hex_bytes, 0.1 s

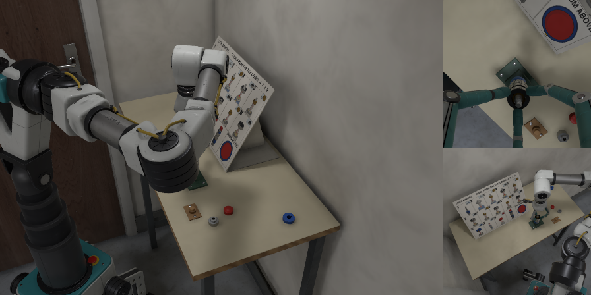R -85 771 971, -1 100 -1, 67 0 -74, 28, tips 0 -18 199, 18 11 199, -18 12 199. Base. Camera 875, 0 61 79, 100 0 0

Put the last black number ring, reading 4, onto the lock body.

7FF7FE80D800800800ECA800800800800800800800800800800800800
